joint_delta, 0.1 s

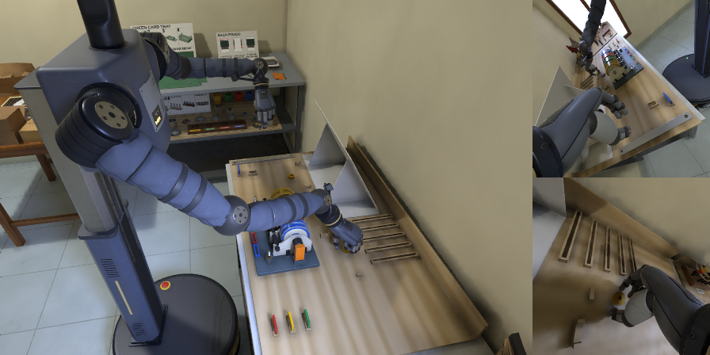R joints 42 1 -55 42 0 -53 69, 651 -76 27, 0 0 -100, 95 -30 0, 23, tips 15 21 124, 15 74 126, 6 44 74, -10 40 66, -21 39 59. L joints -1 62 0 88 99 -85 -86, 398 440 203, 0 0 -100, -15 99 0, 21, tips 15 -29 125, 24 -65 126, 6 -65 126, -10 -40 66, -21 -39 60. Torso joints 848. Base. Camera 358 -786 891, 4 78 -62, 100 -5 -1

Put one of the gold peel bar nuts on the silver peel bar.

R500499500500500500500494t500504500i500494500m500499499r500500499l500500500 L500500500500500500500499t500500500i500500500m500500500r500500500l500499499 B500500500
